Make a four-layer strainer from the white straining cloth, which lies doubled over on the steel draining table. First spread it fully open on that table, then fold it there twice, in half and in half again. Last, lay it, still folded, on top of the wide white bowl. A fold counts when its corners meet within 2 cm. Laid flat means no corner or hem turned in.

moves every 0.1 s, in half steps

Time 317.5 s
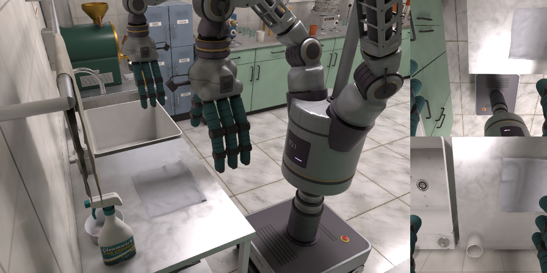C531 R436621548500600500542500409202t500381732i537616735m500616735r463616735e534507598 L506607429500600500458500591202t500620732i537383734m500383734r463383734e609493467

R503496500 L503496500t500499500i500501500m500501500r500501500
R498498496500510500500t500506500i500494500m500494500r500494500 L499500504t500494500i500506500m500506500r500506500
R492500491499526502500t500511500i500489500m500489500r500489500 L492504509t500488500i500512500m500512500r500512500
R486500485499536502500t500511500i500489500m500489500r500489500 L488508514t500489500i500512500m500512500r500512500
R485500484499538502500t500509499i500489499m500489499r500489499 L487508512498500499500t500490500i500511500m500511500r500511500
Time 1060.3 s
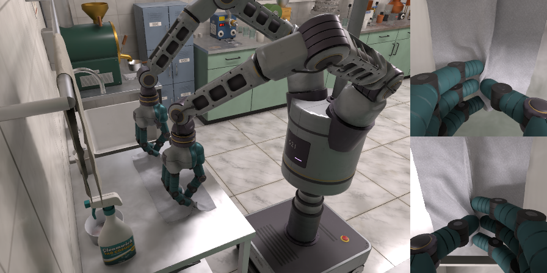C531 R440691541498600498411497454000t500486731i537501733m500514736r463501733e520528571 L480691463497600498589504546000t500517730i537495733m500489735r463499733e575544438

hold
hold
L503496500
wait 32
R502482501 L503484500
R500468500 L503470500501500498500
R503460500501498498500 L502460501
R503464500 L502464501503500497500
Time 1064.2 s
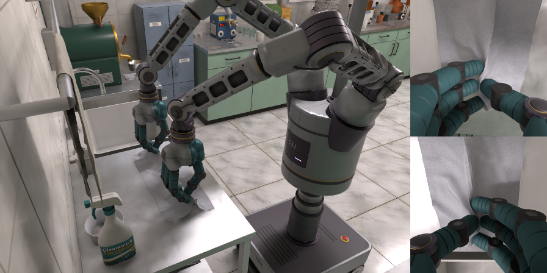C531 R439686541498600499411498454000t500486731i537501733m500514736r463501733e522525572 L481687463497600498589503546000t500517730i537495733m500489735r463499733e577542438

R501468498501500498500 L500466500
R500466500503502497500 L501466498501500496500
R500464500 L503464500
R503466500 L502466501
R504478501 L503478500501500498500
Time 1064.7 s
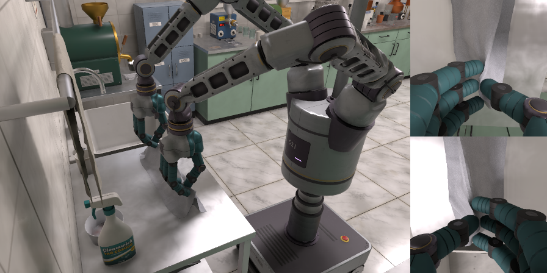C531 R439678541499600500411499454000t500486731i537501733m500514736r463501733e524522572 L480678463499600499589501546000t500517730i537495733m500489735r463499733e578538438

hold
hold
R501498498
hold
hold
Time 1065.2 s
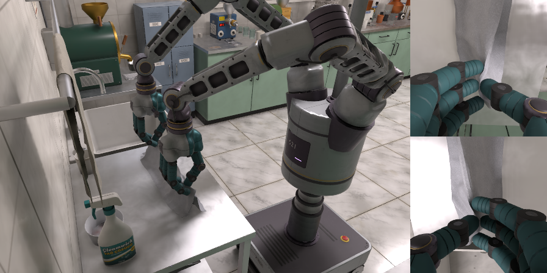C531 R439677541500600500411500454000t500486731i537501733m500514736r463501733e524522572 L480678463500600500589500546000t500517730i537495733m500489735r463499733e578539438

hold
hold
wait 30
R504494501 L503494500
R510484504501500498500 L504482501501500498500
R515470507501502496500 L509470502500502497500e500504497
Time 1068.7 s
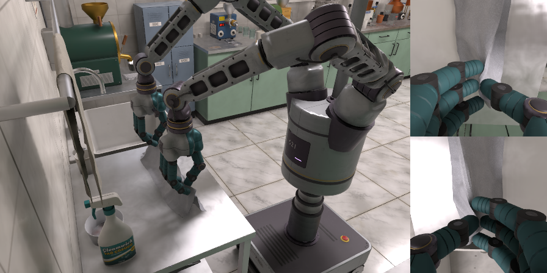C531 R440676542500600500411500454000t500486731i537501733m500514736r463501733e525521572 L481677463500600500589500546000t500517730i537495733m500489735r463499733e578538438

R521464510 L513464503500504497500
R528466514503504497500 L519468506503504497500
R534472516503504497500 L522472508504504495500
R537474516502504494500 L523476510
R541478520502502494500 L531480516502502494500
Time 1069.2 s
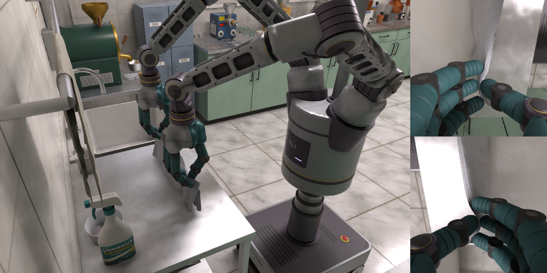C531 R447669545503600501410503457000t500486731i537501733m500514736r463501733e530515575 L485669464503600502590497543000t500517730i537495733m500489735r463499733e582535437

R550482525504502493500 L541482520502502494500
R563482531504500493500 L557484526502500491500
R576484534505500491500 L573484532504500490500
R585484539505500491500 L585484539505500491500e526480491
R589486540504500490500 L591486542505500491500e530480489
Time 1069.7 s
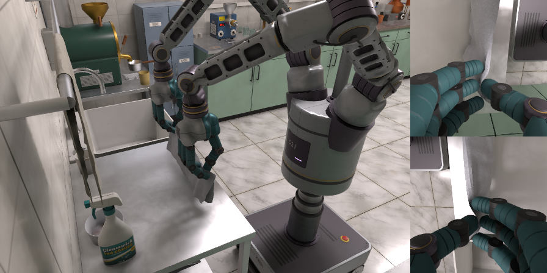C531 R464666553508600504410509458000t500486731i537501733m500514736r463501733e537506580 L501666472508600504590491542000t500517730i537495733m500489735r463499733e589527437

R591486542504500490500 L595488543505500491500e529478494
R590488543505500488500 L593490546506500490500e527478497
R584490541506500490500 L588492542505500488500e521482497
R575492536505500491500 L579494537504500490500e517488496
R564496529505500491500 L566496531505500491500
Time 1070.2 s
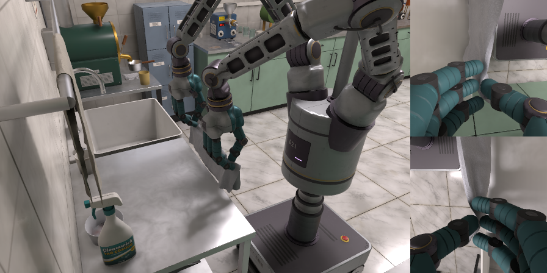C531 R486663564514599507410515458000t500486731i537501733m500514736r463501733e547497587 L524664483514599506590485542000t500517730i537495733m500489735r463499733e598518436

R554504526 L554504526
R545524521504500493500 L545524521504500493500
R540542518 L540544518
R531552513501500496500 L531552516502500494500
R522548508501500496500 L521548510
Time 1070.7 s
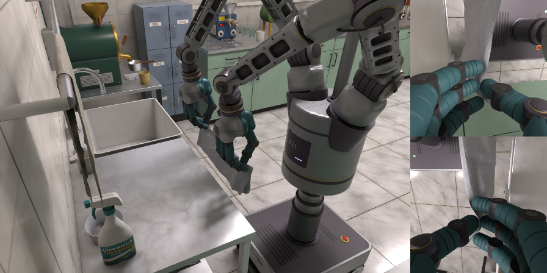C531 R498672569518598509411520458000t500486731i537501733m500514736r463501733e546498587 L536672488519598508589480542000t500517730i537495733m500489735r463499733e597519436

R503532500 L502532501
R481518489e473526474 L481518489e479532487
R452508476e470530471 L453508475
R431508467e462540467 L432508465
R419510462 L419510462
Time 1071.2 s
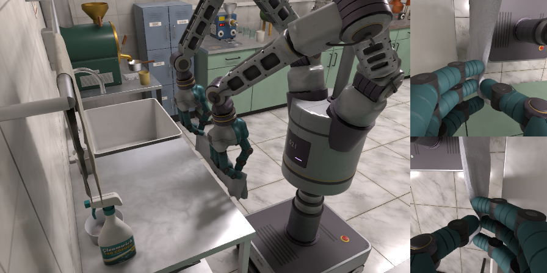C531 R490678565520598509412522459000t500486731i537501733m500514736r463501733e538505581 L527678484519598509588479541000t500517730i537495733m500489735r463499733e591528434

R418512460 L418512460
R412514458 L410514457
R405516454 L406516453499500502500
R402520455500500500500 L402520452500500500500e442576506
R405524454 L403524453500500500500e441582510
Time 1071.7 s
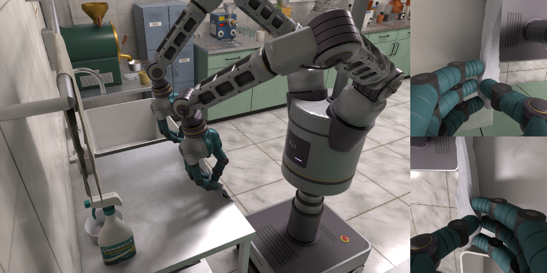C531 R465682554522597510412524459000t500486731i537501733m500514736r463501733e525522572 L503683473522597510588476541000t500517730i537495733m500489735r463499733e578543435

R415526458501500498500 L413526459501500498500e440582517
R429526465504500495500 L428526467501500496500e440584527
R441528473505500491500 L441526473502500491500e437592536
R452530476508500488500 L452530476503500487500
R460530482508500488500 L460530482505500488500
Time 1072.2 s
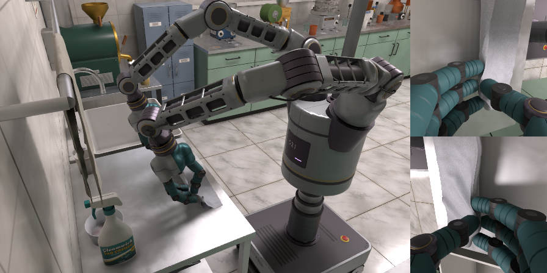C531 R447690545531594514415534460000t500486731i537501733m500514736r463501733e511549563 L485690464531594516585465540000t500517730i537495733m500489735r463499733e562567442

R471528485505500491500 L469528487502500491500
R481526491504500493500 L479524490500502494500
R487520494503500497500 L485520495498502496500
R493520496501500498500 L491518495
R495516496 L494516498498500499500
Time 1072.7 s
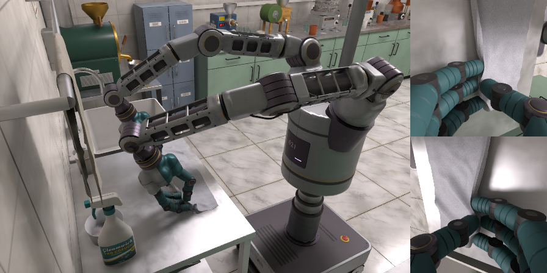C531 R441697542538591517418542461000t500486731i537501733m500514736r463501733e506571559 L479697461538591518582458538000t500517730i537495733m500489735r463499733e553584452

R498510499500500500500 L500510497
hold
L503498500
hold
hold
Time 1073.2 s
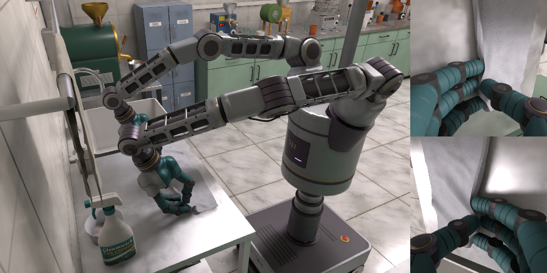C531 R440699542539591517418542462000t500486731i537501733m500514736r463501733e505574559 L478699461539590518582457539000t500517730i537495733m500489735r463499733e552587454

hold
hold
hold
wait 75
R504498501496500510500 L504498501495500509500
R504498501491500519500 L506498500490500521500
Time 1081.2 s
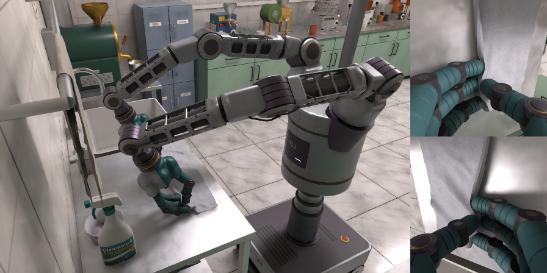C531 R440700542537592517417540461000t500486731i537501733m500514736r463501733e506571560 L478700461537591517583459539000t500517730i537495733m500489735r463499733e553584452

R509492502489500525500 L510494501488500526500
R510492501487500531500 L510494501487500531500
R507496501484500534500 L507498501488500532500e549426453
R504496501484500531500 L506498500489500531500
R504496501486500528500 L504498501491500529500
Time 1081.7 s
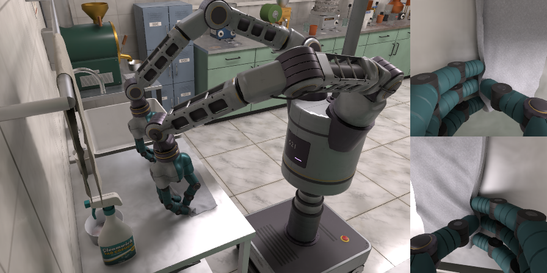C531 R440700542512599506410513458000t500487731i537501733m500514736r463501733e513543565 L478701461513599504590487542000t500517730i537495733m500489735r463499733e565561440

R503498500489500522500 L503498500492500525500
R503496500491500516500 L503498500494500519500
R500496500494500510500 L501496498496500510500
R498496499498500506500 L497496497499500504500
R494498498 L494498495500500503500
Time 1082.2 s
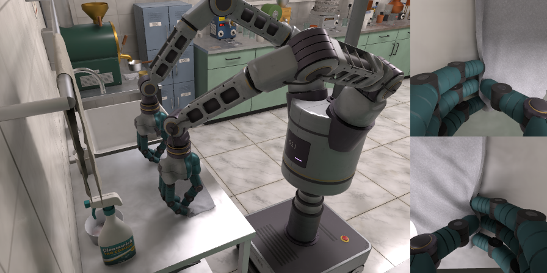C531 R440700542498600499409498458000t500487731i537501733m500514736r463501733e517534569 L477701461498600499591502542000t500517730i537495733m500489735r463499733e570552439

R490496494 L491498492
R487496491 L488496492
R485496493 L485496493
R481496491 L481498491
R481496491499500502500 L481498491
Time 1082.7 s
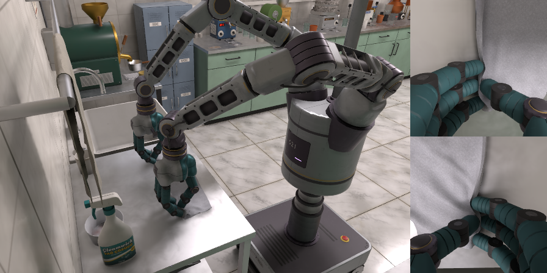C531 R435700540498600499409498458000t500487731i537501733m500514736r463501733e516537568 L473701459498600499591502542000t500517730i537495733m500489735r463499733e569555439

R490496494 L490496494
hold
hold
hold
hold
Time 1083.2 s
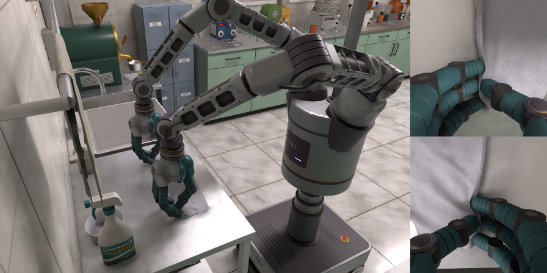C531 R434700539498600499409498458000t500487731i537501733m500514736r463501733e515538568 L471701458498600499591503542000t500517730i537495733m500489735r463499733e568555439

hold
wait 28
R498496499 L498496499t500496499
R497496497t500500499i500506501m500498498r500507501 L497494497t500501500i500494501m500500499r500494501
R495496496t500488501i500518502m500509499r500518502 L494494498t500510501i500482502m500488500r500482502
R497496497t500479501i500520501m500516499r500521501 L496496499t500517501i500483500m500483499r500480500
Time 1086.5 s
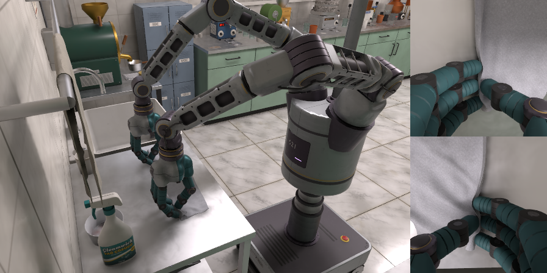C531 R433700539498600499409498458002t500485731i537507734m500515735r463507733e515539568 L470701457497600499591503542003t500519730i537489734m500487734r463493734e568556440

R497494497t500480501i500526501m500517500r500526501 L497496497t500517501i500482500m500482500r500474501
R497494497 L497496497t500511501i500485500m500487500
R495494496t500494500m500505500 L495494496i500489501
R495496496 L496494499
R497496497r500501500 L496494499r500499500
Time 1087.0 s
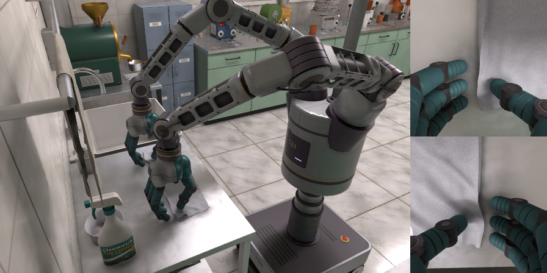C531 R431700538498600499409498458039t500465732i537533735m500532735r463533734e514540567 L469701457498600499591503542039t500535732i537468734m500467734r463467735e567557440

R497494497 L497496497
R497494497 L497496497
R497494497 L497494497
R497494497 L495494496
R494494498 L495494496
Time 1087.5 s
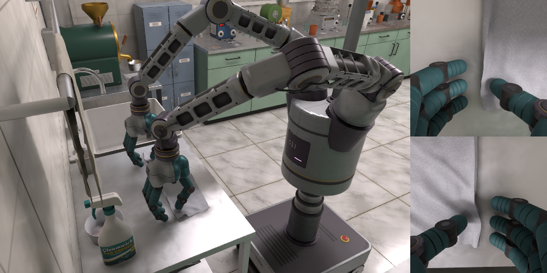C531 R430699537498600499409498458039t500465732i537533735m500532735r463533734e514541567 L467700456498600499591503542039t500535732i537468734m500467734r463467735e567558440

hold
L500496500
R495496496 L494496498e489524501
R488494492 L487496494
R484494491 L484496491
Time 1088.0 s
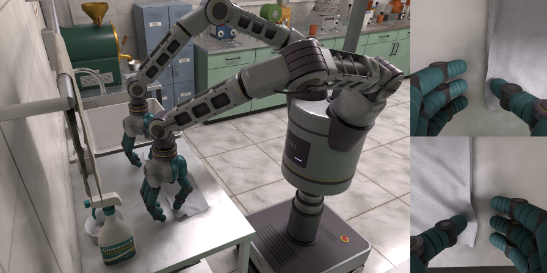C531 R428699536498600499409497458039t500465732i537533735m500532735r463533734e513542566 L465700455498600499591503542039t500535732i537468734m500467734r463467735e566560440

R484494491 L485494490
R485492493 L485492493
R485488493 L485488493
R484484494 L485486493500500500500
R484480491 L484478491
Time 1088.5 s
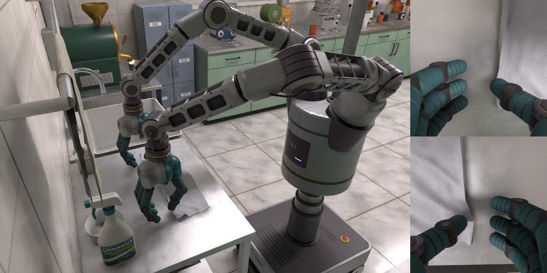C531 R423697534498600499409498458039t500465732i537533735m500532735r463533734e512546565 L460698453498600499591502542039t500535732i537468734m500467734r463467735e564562442

R484472491501500498500 L484470491500500497500
R485464493 L485462493
R490456496501500498500 L491458495501500498500
R498454499501502498500t500497500i500502500m500503500r500502500 L501456493
R511450499501510498500t500492500i500508500m500508500r500508500 L522448487
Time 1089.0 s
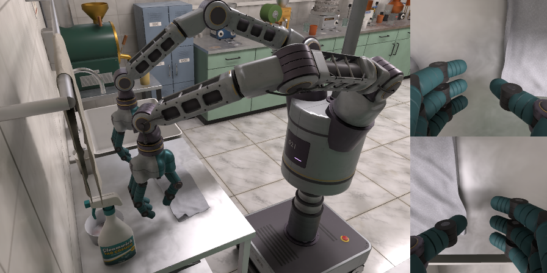C531 R419689532500600500409500458040t500464732i537533735m500533735r463533734e512545565 L457690451500600500591500542039t500535732i537468734m500467734r463467735e563561444

R523444498500518500500 L543442481e529464475
R534438498500524500500 L563438470e547450464
R541436499500530500500 L578436465e557446459
R542438497501532498500 L588440460e564446457
R542442497501534498500 L594448459e567450460
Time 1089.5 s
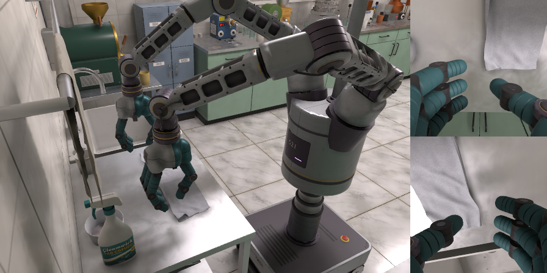C531 R427674532499600499402499481055t500457732i537541735m500540735r463541735e520530565 L473675444498600499591502542039t500535732i537467734m500467734r463467735e578544434

R539450494501534498500 L595464461e563458464
R536456492501532498500 L592478464e559468469
R532462488501532496500 L591488468e553476472
R527466487501530496500 L589494471e551480475
R527470484501530498500 L589498474e551478478
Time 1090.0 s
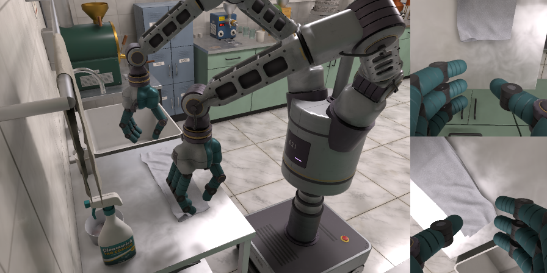C531 R436663529500600499401500511055t500457732i537541735m500540735r463541735e529521562 L496669434498600499591502542039t500535732i537467734m500467734r463467735e598530426

R529470482501530498500 L592498476e551478481
R530468481501532498500 L595498476e554478483
R530468481500532500500 L598498476e556478485
R531472477500532500500 L599500477e556478488
R529472475500532500500 L601500479e556476490
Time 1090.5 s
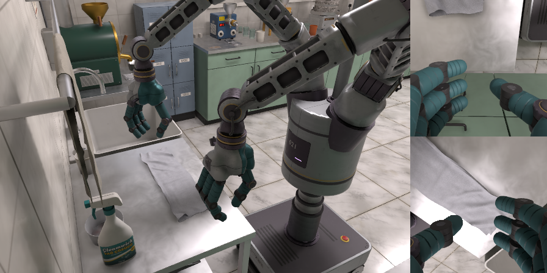C531 R443656524499600500409500541055t500457732i537541735m500540735r463541735e536514557 L521670427498600499591502542039t500535732i537467734m500467734r463467735e616520423

R531476474501532498500 L605502480501498496500e558476494
R529476472501532498500 L606502481e558476497
R530478468500532500500 L608502482e561478500
R530480468500532500500 L609504484
R530482468500534500500e523502462 L612506484
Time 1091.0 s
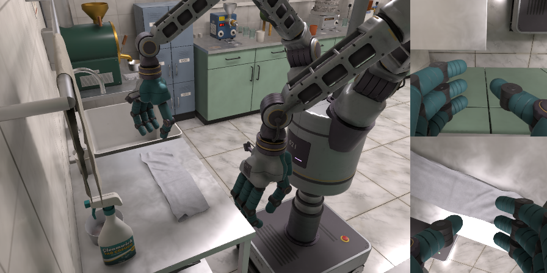C531 R451651515500600500425500567055t500457732i537541735m500540735r463541735e544511550 L548671422498600499590502543039t500535732i537467734m500467734r463467735e635511424

R529484464500534500500 L611506485
R527488463500532500500 L612508486
R524490463500532500500 L611510488
R524492463500534500500 L611510491
R523494464500530500500 L603510491
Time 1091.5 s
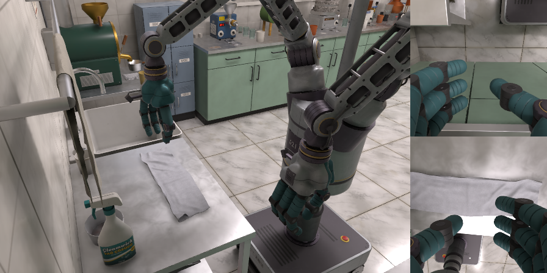C531 R458648505500600500451500587055t500457732i537541735m500540735r463541735e551510541 L577675417498600500591502542039t500535732i537467734m500467734r463467735e651502430

R515496476500518500500 L566504497
L524500500
L500496503
R498500506
hold
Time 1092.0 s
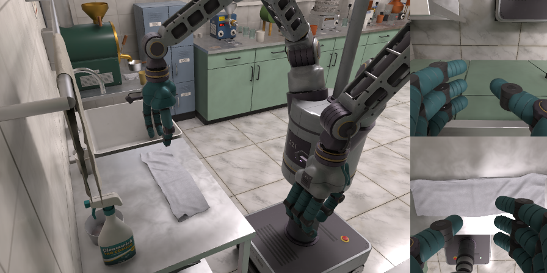C531 R459648502500600501458499591055t500457732i537541735m500540735r463541735e553511539 L586676417499600500590501543039t500535732i537467734m500467734r463467735e655501432

L502496501
hold
R502496507
hold
hold
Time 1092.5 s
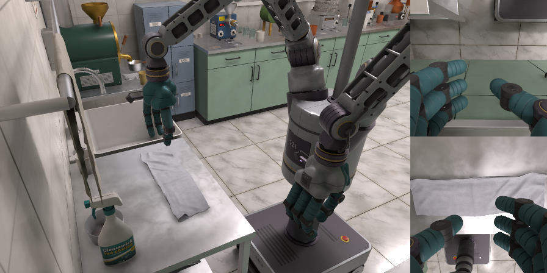C531 R459648502500600500457500591055t500457732i537541735m500540735r463541735e553511539 L586676416500600500590500543039t500535732i537467734m500467734r463467735e655501431

hold
R499520523494500500500
R498542546490500502500
R496554560488500505500
R496550557488500505500
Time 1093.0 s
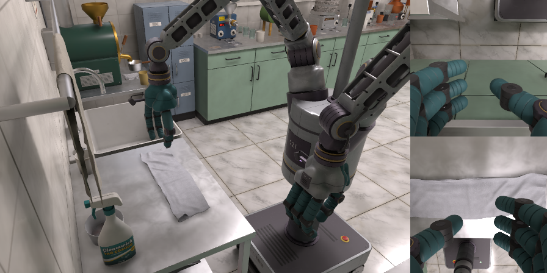C531 R458656509498600496457503590055t500457732i537541735m500540735r463541735e550509544 L586676416500600500590500543039t500535732i537467734m500467734r463467735e655501431

R500550555488500505500
R497550556488500505500
R497550556489500504500
R497550556487500502500
R497550556487500502500
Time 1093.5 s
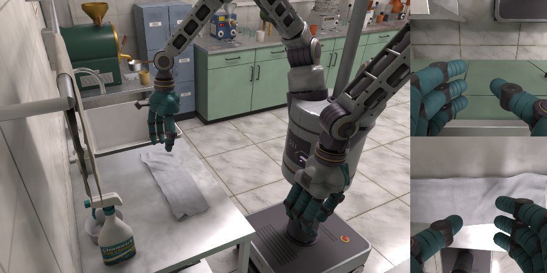C531 R457670522495599486456511589055t500457732i537541735m500540735r463541735e542509558 L586676416500600500590500543039t500535732i537467734m500467734r463467735e655501431

R497550556488500505500
R497550556488500505500
R497552556488500505500
R495552554488500505500
R498546551489500504500
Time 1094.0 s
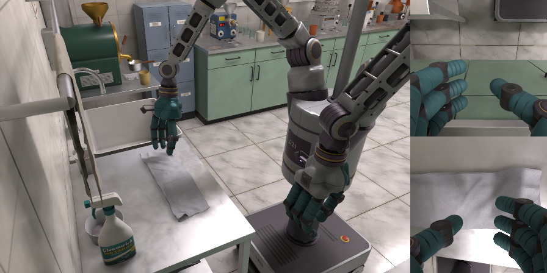C531 R456685536491597476455518587055t500457732i537541735m500540735r463541735e531513575 L586676416500600500590500543039t500535732i537467734m500467734r463467735e655501431

R500526534492500501500
R501506514
R502496501
L503498500
hold
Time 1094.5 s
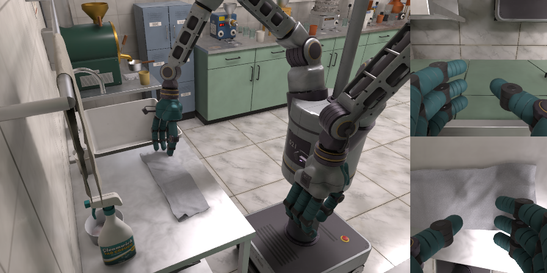C531 R455689540491596472455521587055t500457732i537541735m500540735r463541735e528515582 L586676416500600500590500543039t500535732i537467734m500467734r463467735e655501431

R502498501
R500498500
R500500497
hold
hold
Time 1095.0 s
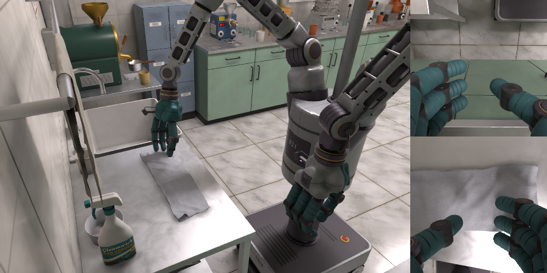C531 R455689539491596473455520587055t500457732i537541735m500540735r463541735e527516582 L586676416500600500590500543039t500535732i537467734m500467734r463467735e655501431

hold
R490496521 L457496519e474520478
R477496538 L413498533501500498500
R469500548 L389500539
R469502545 L389500539500502497500
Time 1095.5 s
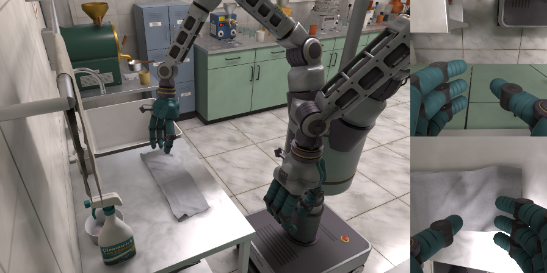C531 R451689546491596473455520587055t500457732i537541735m500540735r463541735e526517585 L569676422502600501590498543040t500535732i537467734m500467734r463467735e646506426

R475498541 L395500539
R479494540 L399502540500500500500
R479494537 L402504540500500500500
R480496533 L401506538501500498500e421550484
R484498528 L401506538e421552487
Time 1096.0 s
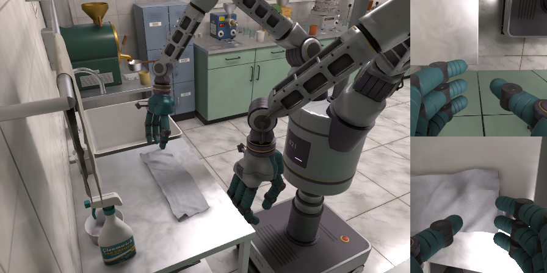C531 R444689555491596472455521587055t500457732i537541735m500540735r463541735e523519590 L542678433506600502590494543040t500535732i537467734m500467734r463467735e624516422

R485498527 L403508538503500500500
R486496522 L403506538502502501500
R490496518 L406508538500502500500
R494496513 L408508536500500500500
R495496512 L410510536501500498500
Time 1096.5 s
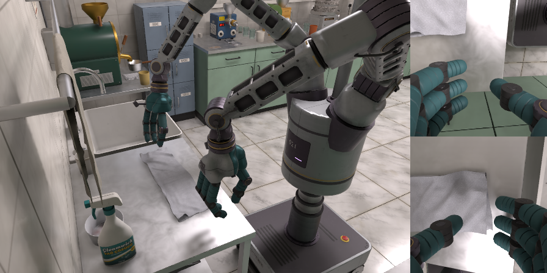C531 R441689560491596472455521587055t500457732i537541735m500540735r463541735e522521593 L517681443510599504590489543040t500535732i537467734m500467734r463467735e603529424

L410510536501500498500
L410512536500500500500e422560520
L413514536500500500500
R503496500 L416518536501500498500
L416520536503500497500
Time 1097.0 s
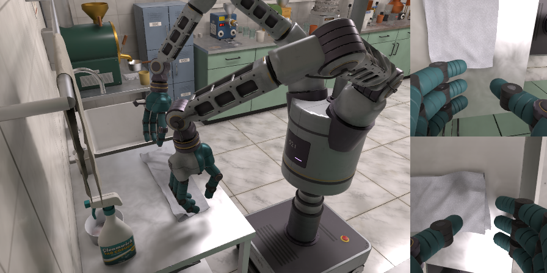C531 R441689561491596473455520587055t500457732i537541735m500540735r463541735e522521593 L493685453515599507589483542040t500535732i537467734m500467734r463467735e581545430

L417524534503502497500
L419526536501502498500
L426526534501500498500
L455514522
R503496500 L486504507497500503500
